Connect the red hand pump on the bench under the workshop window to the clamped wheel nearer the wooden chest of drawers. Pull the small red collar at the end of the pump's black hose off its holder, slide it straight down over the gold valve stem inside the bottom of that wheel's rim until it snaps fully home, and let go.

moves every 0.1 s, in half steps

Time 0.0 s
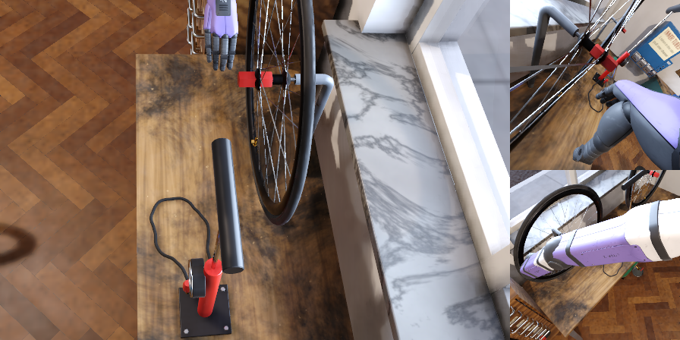C560 R514743471500600500512500401093t515490622i521603619m504605623r487605619l472601598e456638480

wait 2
Ri501500500r500493502l500498501
Ri502500500m501500500r500464501l501481507
Rm502500500r501442485l504457503
Ri502500500r503438464l509439482
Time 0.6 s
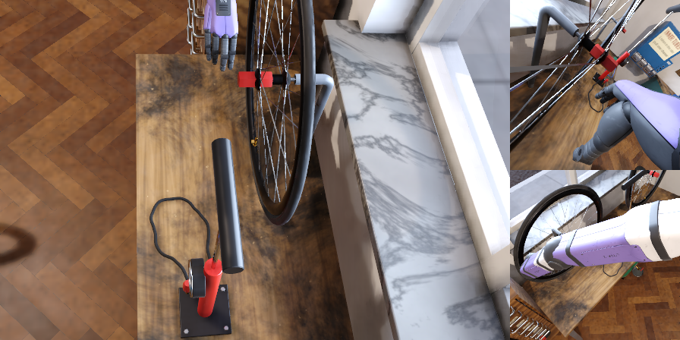C560 R514743471500600500512500401093t515490622i523603619m505605623r487572621l473583605e456638480

Rr504459461l509450468
Rr503482471
Rl503492483
hold
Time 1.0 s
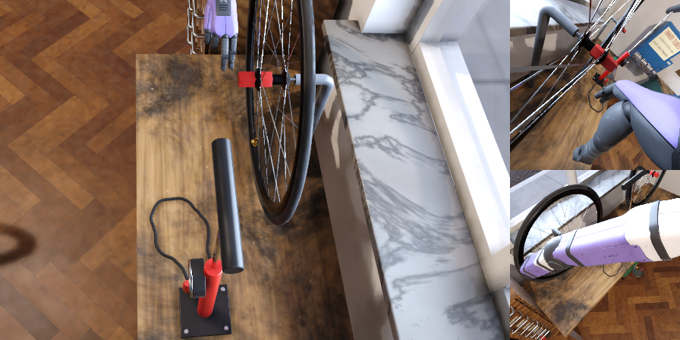C560 R514743471500600500512500401093t515490622i524603619m506605623r491532581l481533574e456638480

R490510494496500496500
R476526486490500488500r500500498l501500498
R458540476486502482500
R450542470484502478500
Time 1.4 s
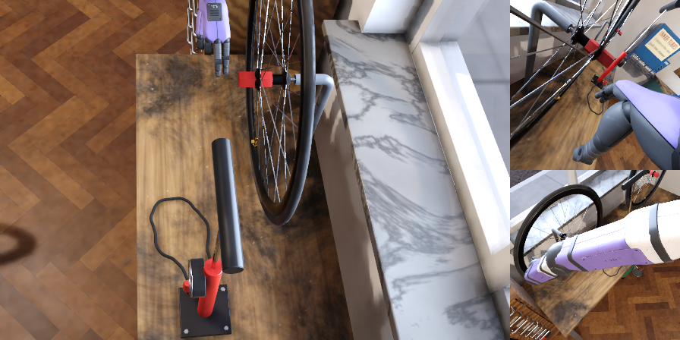C560 R510748469507600494511493401093t515490622i524603619m506605623r491531579l481533571e452642481

R446538466484502476500
R438536462484500474500
R436530456484500474500
R432522452484500474500
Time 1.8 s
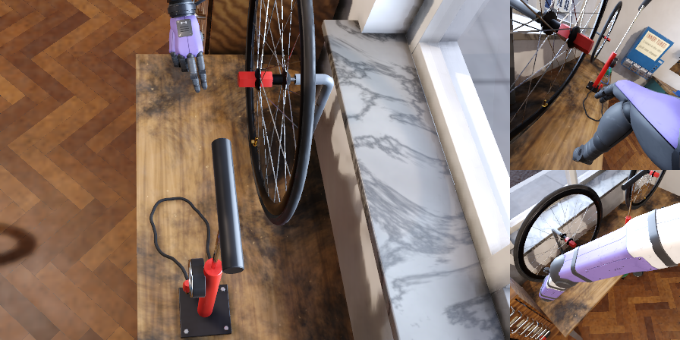C560 R498756460525595483508480402093t515490622i524603619m506605623r491531578l481533571e444647485

R432512450488498474500
R428506450490496474500
R428500446492498474500
R424496440492498476500
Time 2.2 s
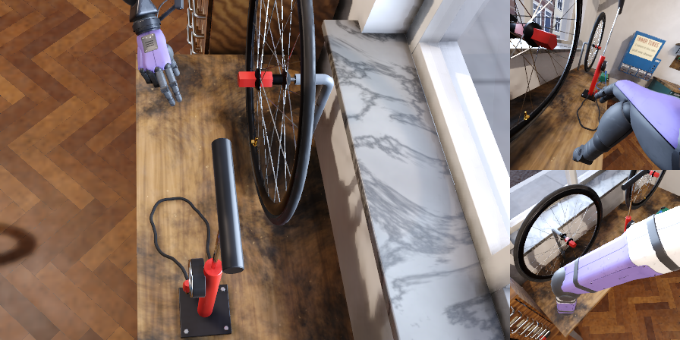C560 R484757449543587476505472404093t515490622i524603619m506605623r491531578l481533571e437650489

R426490438494496476500
R424486438496494478500
R426484434498494478500
R430480432498494478500
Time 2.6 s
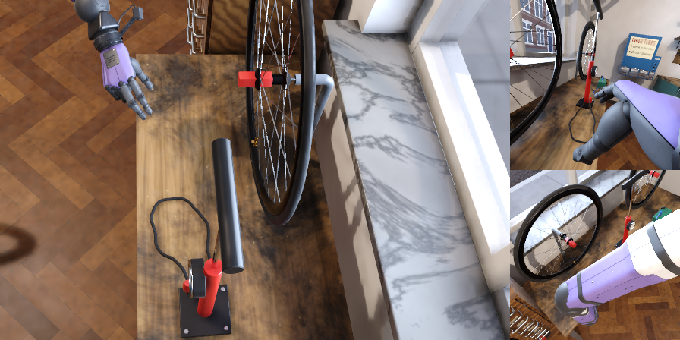C560 R468754436558578476504468405093t515490622i524603619m506605623r491531578l481533571e427653493

R432478430500494478500
R434476428502494480500
R440472424502494480500
R446470422502496482500
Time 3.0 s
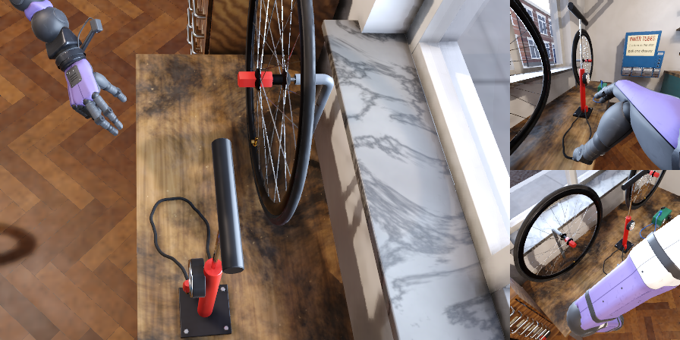C560 R455749420570568480504469405093t515490622i524603619m506605623r491531578l481533571e412659494

R454470420502496482500
R462468420504496484500
R470466418504498484500
R482466422504500486500
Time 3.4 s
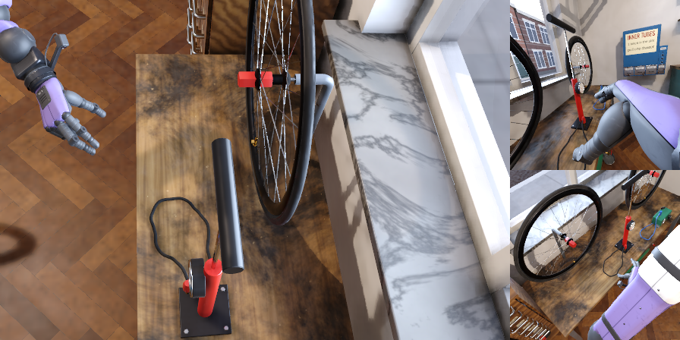C560 R447742403579560484503471404093t515490622i524603619m506605623r491531578l481533571e393666490

R492468426504500488500
R500470436504502490500
R502474444502504490500e440516466
R504478456502504492500e446512470
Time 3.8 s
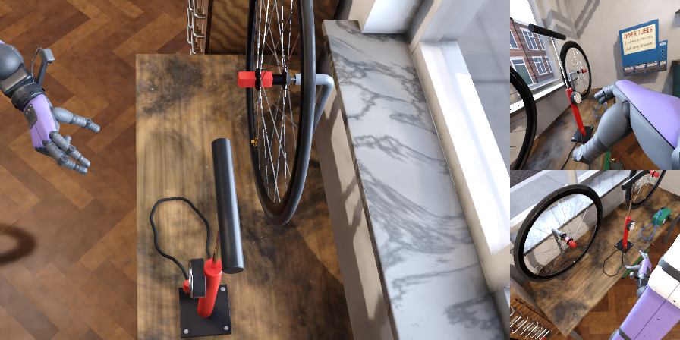C560 R447735389583553485500473404093t515490622i524603619m506605623r491531578l481533571e379670483

R502484468500502496500e486508482
R506490478502502496500e516506494
R500494480502504498500e474506484
R502492482502502498500e422504466
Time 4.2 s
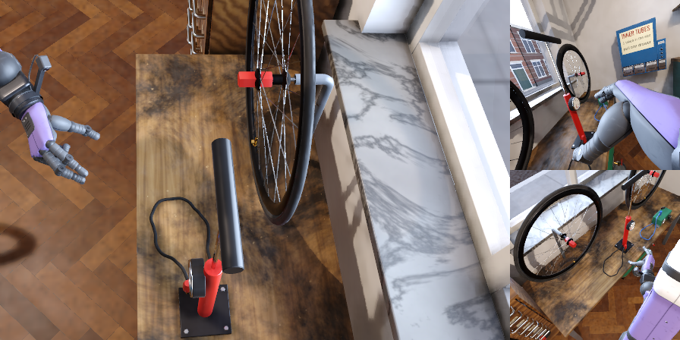C560 R447732384585551484497475403093t515490622i524603619m506605623r491531578l481533571e375672479

R506488482500502496500e422504458
R508486480e468506474
R506488480500504498500
R510486470502506496500
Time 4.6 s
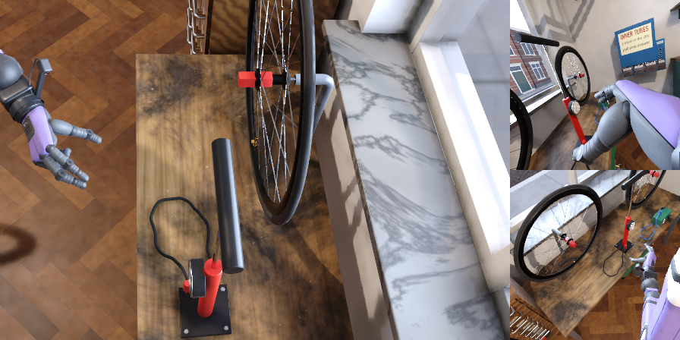C560 R449730380586549483495475403093t515490622i524603619m506605623r491531578l481533571e365673473

R518478460502506492500
R524472452502508490500
R530468448504514490500
R538462444504516490500
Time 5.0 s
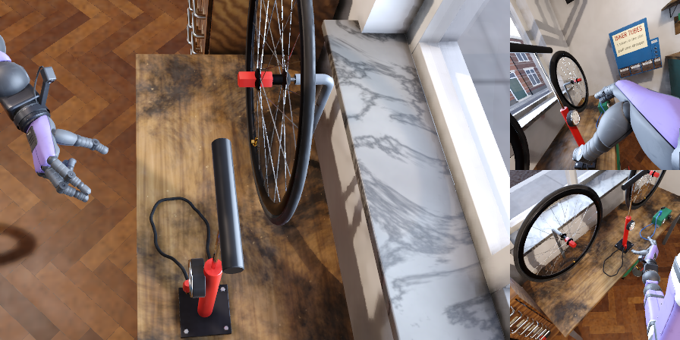C560 R454725370587544479487478403093t515490622i524603619m506605623r491531578l481533571e361676463

R544458444504518488500
R546460450504522486500
R548460456504524486500
R552460462504526486500
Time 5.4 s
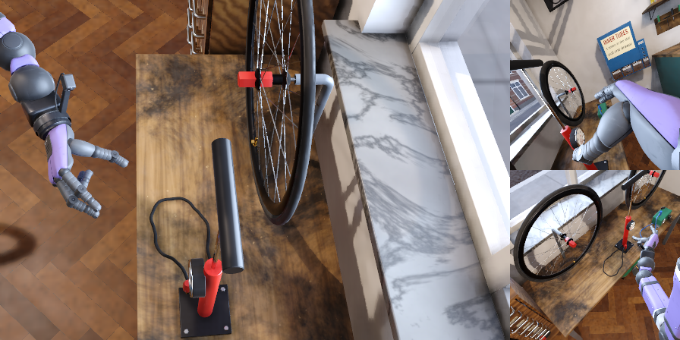C560 R463716359587536467471483406093t515490622i524603619m506605623r491531578l481533571e363681447

R554460468504528486500
R554458472504528488500
R552458478506528488500
R550460482506528488500
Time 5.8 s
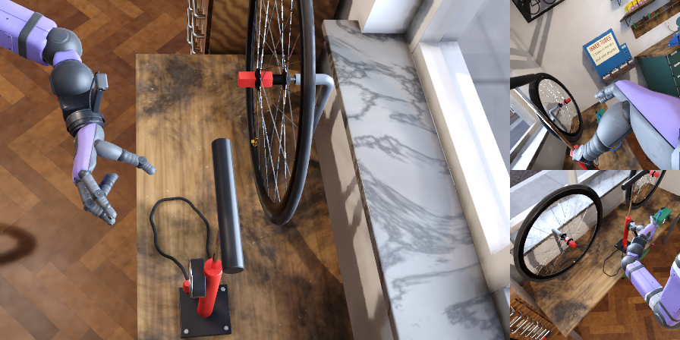C560 R474707352582529451452490413093t515490622i524603619m506605623r491531578l481533571e378685435

R548462486506528488500
R544462488504528488500
R538466492504526490500
R532472496504520492500
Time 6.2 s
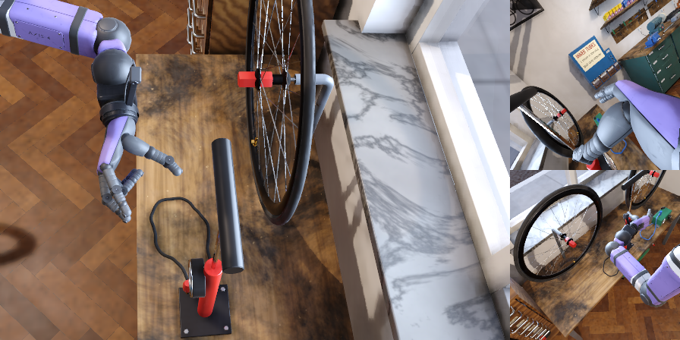C560 R483699349573524437435498424093t515490622i524603619m506605623r491531578l481533571e398685431

R518484500504512496500
R506494500
hold
hold
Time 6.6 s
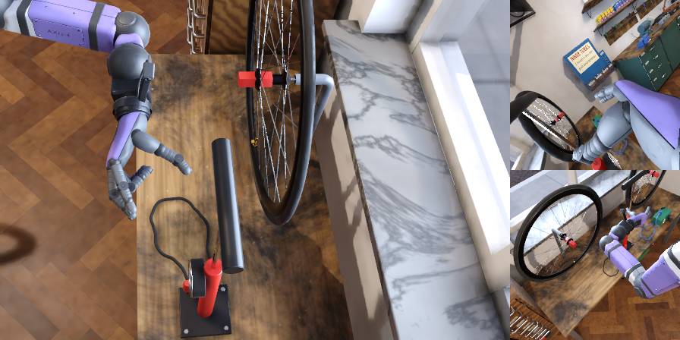C560 R485696349570524433431500428093t515490622i524603619m506605623r491531578l481533571e404685431

hold
B499500500
B490500500
B476500500
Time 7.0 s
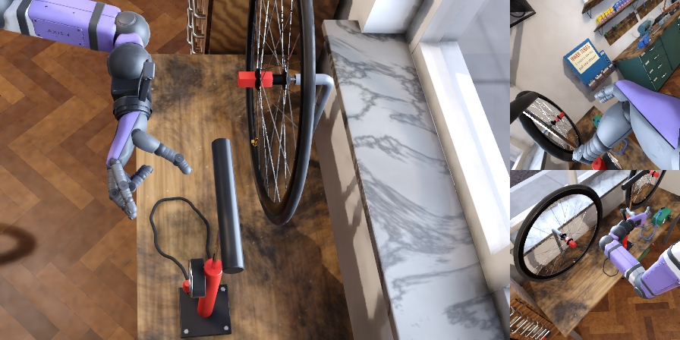C560 R485696350570524433431500427093t515490622i524603619m506605623r491531578l481533571e403685432

B465500501
B466500501
B477500500
hold
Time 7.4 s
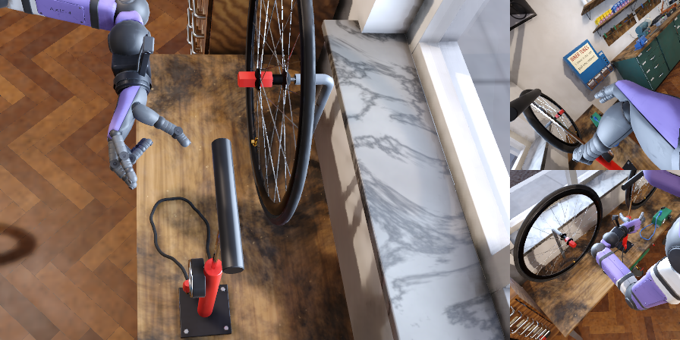C560 R484697363570524433431500427093t515490622i524603619m506605623r491531578l481533571e402685445

hold
hold
R500502500 B499500500
R500506500
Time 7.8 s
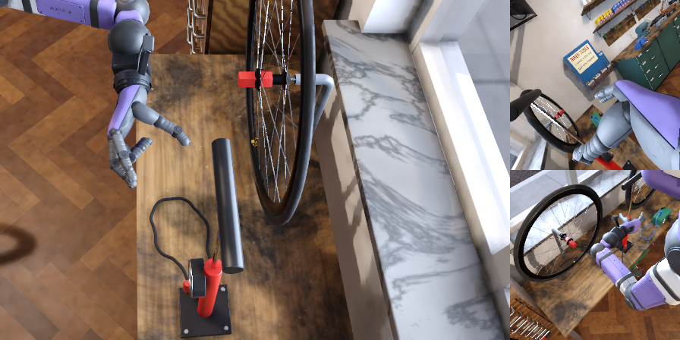C560 R484696363570524433431500427093t515490622i524603619m506605623r491531578l481533571e402685445

R500512502e500514500
R500520500e500524500
R500526500e500530500
R500530500e500532500
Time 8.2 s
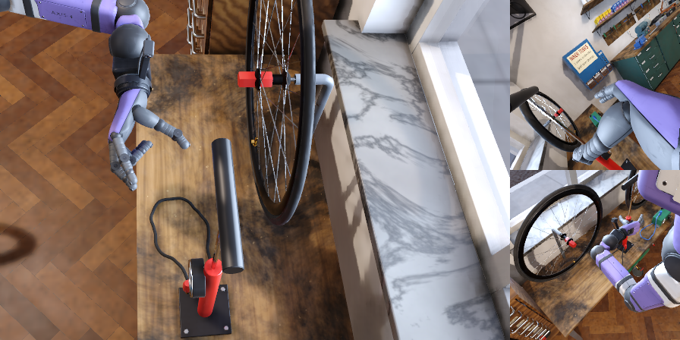C560 R484701364570524433431500427093t515490622i524603619m506605623r491531578l481533571e402689445

R500538500e500538500
R500544500e500542500
R500550500e500544500
R500552500e500544500
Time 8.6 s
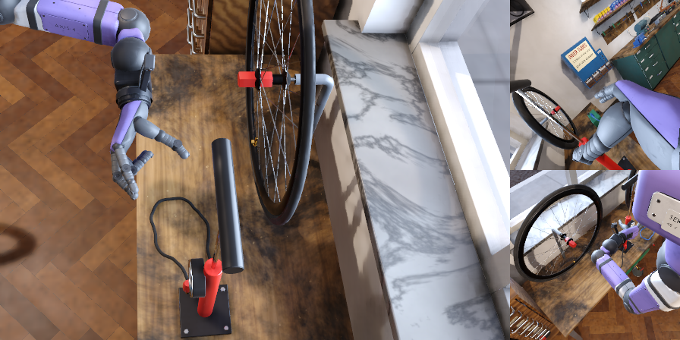C560 R484710364570524433431500427093t515490622i524603619m506605623r491531578l481533571e402697445

R500550500e500544500
R500546500e500544500
R500542500e500544500
R500542500e500544500
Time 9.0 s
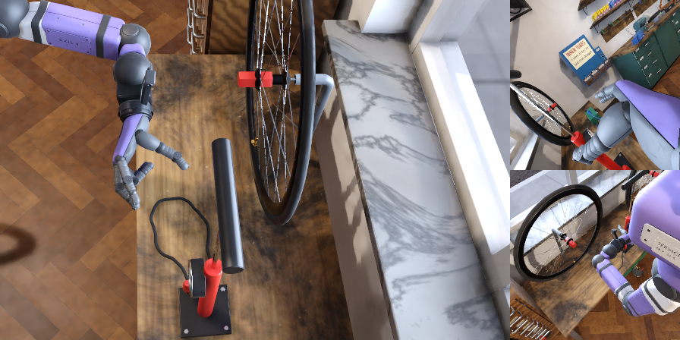C560 R484720364570524433431500427093t515490622i524603619m506605623r491531578l481533571e402707445

R500542500e500544500
R500544500e500544500
R500544500e500544500
R500546500e500544500
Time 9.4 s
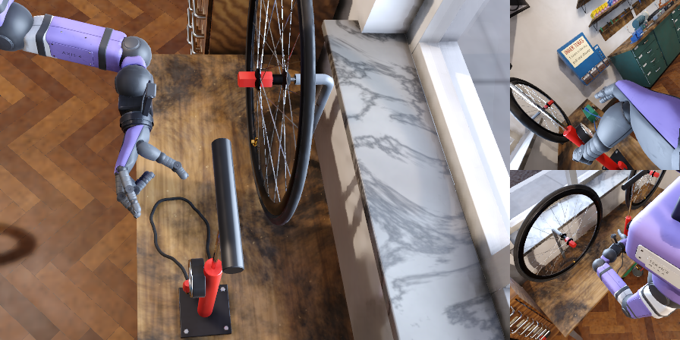C560 R484729364570524433431500427093t515490622i524603619m506605623r491531578l481533571e402716445

R500544500e500544500
R500544500e500544500
R500542500e500544500
R500544500e500544500
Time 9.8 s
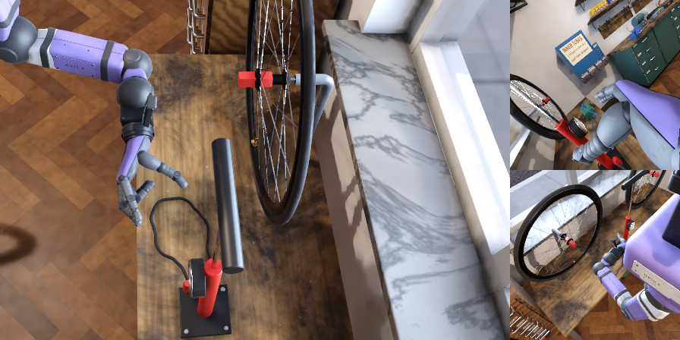C560 R484739364570524433431500427093t515490622i524603619m506605623r491531578l481533571e402725445

R500544500e500544500
R500546500e500544500
R500544500e500544500
R500540500e500544500
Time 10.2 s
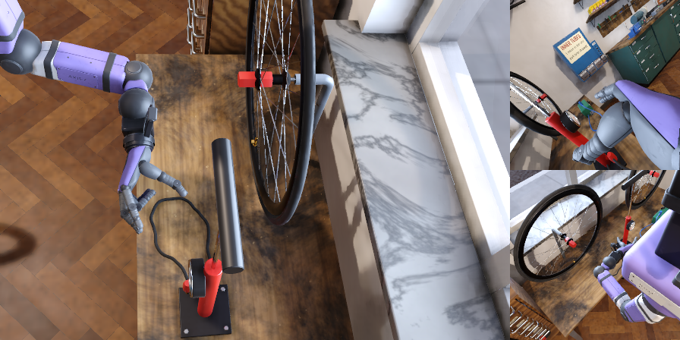C560 R484748364570524433431500427093t515490622i524603619m506605623r491531578l481533571e402735445

R500542500e500544500
R500544500e500544500
R500546500e500544500
R500542500e500544500
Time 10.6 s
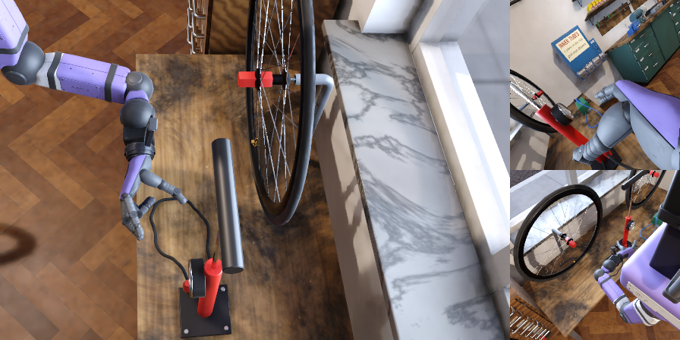C560 R484757364570524433431500427093t515490622i524603619m506605623r491531578l481533571e402744445

R500544500e500544500
R500544500e500544500
R500546500e500544500
R500544500e500544500
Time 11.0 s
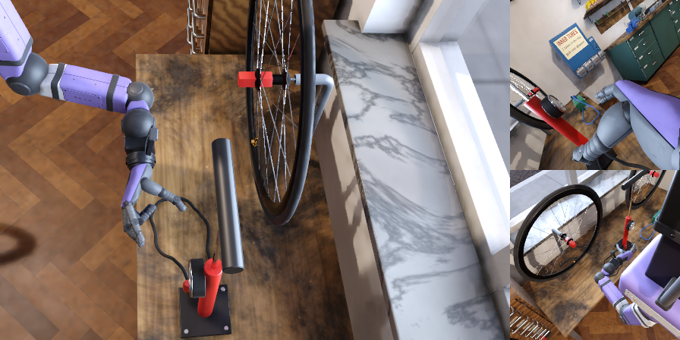C560 R484767364570524433431500427093t515490622i524603619m506605623r491531578l481533571e402753445

R500544500e500544500
R500542500e500544500
R500542500e500544500
R500544500e500544500
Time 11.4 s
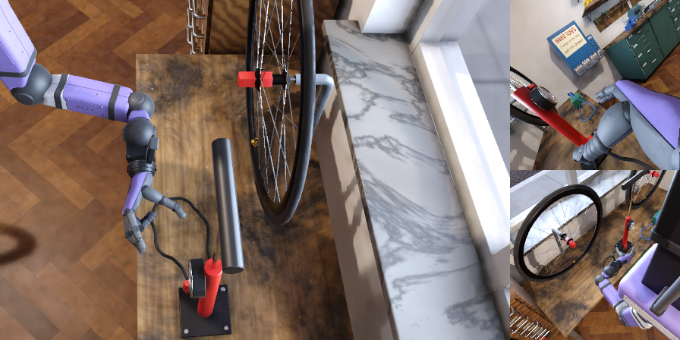C560 R484776364570524433431500427093t515490622i524603619m506605623r491531578l481533571e402763445

R500544500e500544500
R500544500e500544500
R500544500e500544500
R500544500e500544500
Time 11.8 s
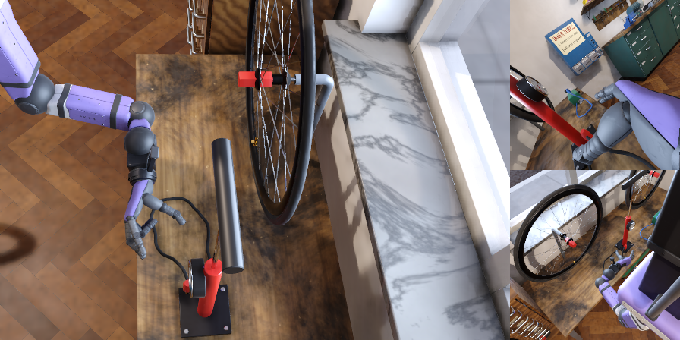C560 R484785364570524433431500427093t515490622i524603619m506605623r491531578l481533571e402772445

R500542500e500544500
R500538500e500544500
R500532500e500544500
R500526500e500536500
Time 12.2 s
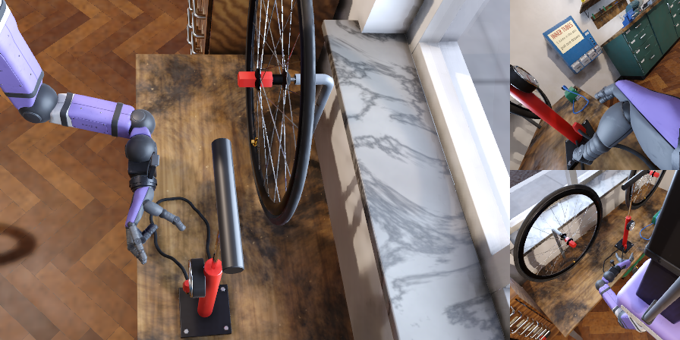C560 R484794364570524433431500427093t515490622i524603619m506605623r491531578l481533571e402781445

R500520500e500522500
R500514500e500512500
hold
hold
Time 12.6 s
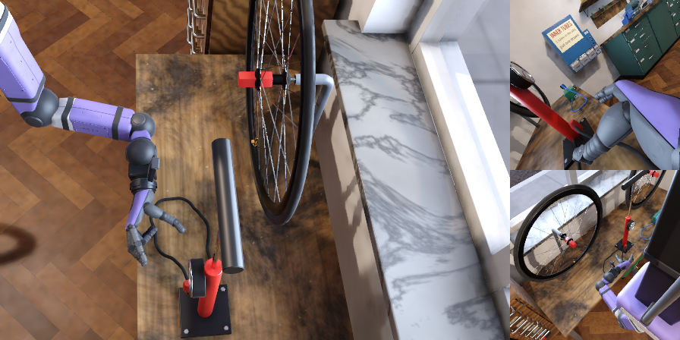C560 R484796364570524433431500427093t515490622i524603619m506605623r491531578l481533571e402785445

hold
hold
R506506492498502498500
R514514484496506496500
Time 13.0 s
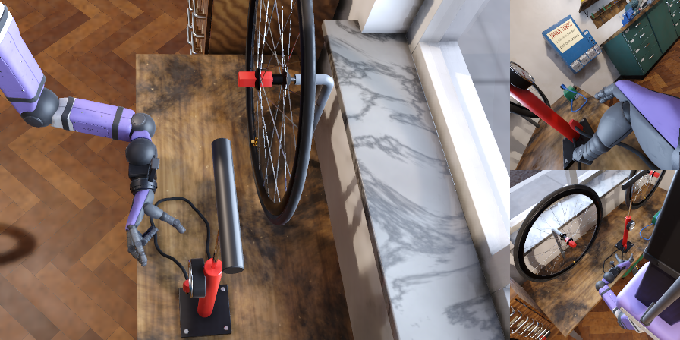C560 R484797363570524433431500428093t515490622i524603619m506605623r491531578l481533571e403785445

R522520474494510494500
R526526468494512494500
R528530466494512494500
R530528468492512494500
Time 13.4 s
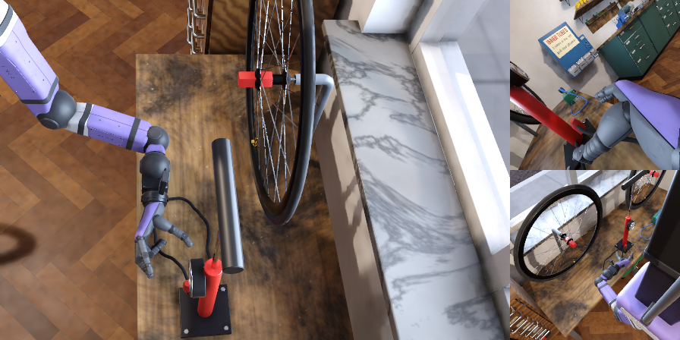C560 R489802357566517427425500433093t515490622i524603619m506605623r491531578l481533571e415782443

R524522472494510494500
R518516480496508496500
R508510490
hold
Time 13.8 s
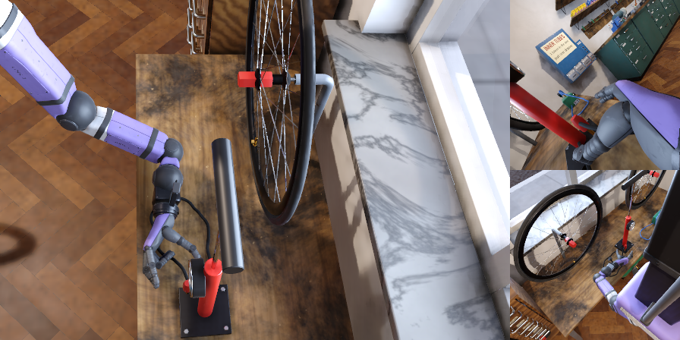C560 R493805352562512422422500438093t515490622i524603619m506605623r491531578l481533571e426778440

hold
hold
R504500492t500504500i500497501m500496500
R508502486t500512500i500490503m500488500
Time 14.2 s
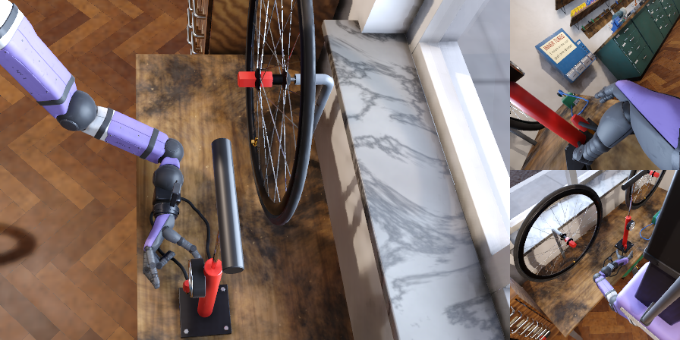C560 R493805352562513422422500438093t515491622i524603619m506604623r491531578l481533571e426777440

R514502478t500512500
R520502476t500511500i500492502m500488500
R520502474t500512500i500489502m500488500
R520502472t500511500i500489501m500488500
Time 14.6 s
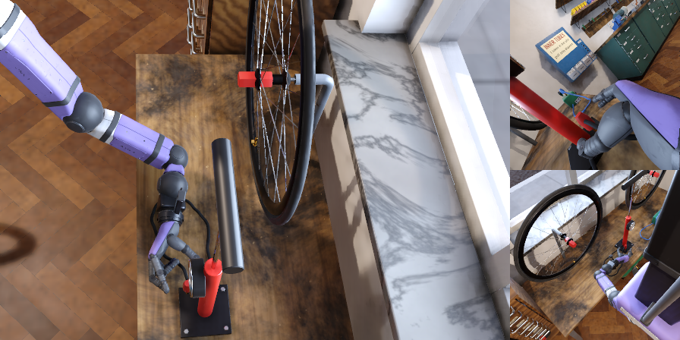C560 R497806347562513422422500438070t515505622i524591622m506589623r491531578l481533570e431775437

R516502476t500509500i500487501m500488500
R512500482t500506500i500490500m500495500
R506500490t500505500i500498500m500495500
Rt500505500i500499500
